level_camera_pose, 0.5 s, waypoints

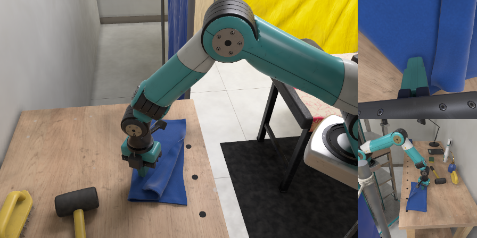R -87 693 538, 3 100 -1, 94 -3 -33, 0. Camera 944, 1 68 73, 100 -2 0
R478673385503600499594497467000

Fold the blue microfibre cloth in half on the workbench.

R499673377500600500594500467000
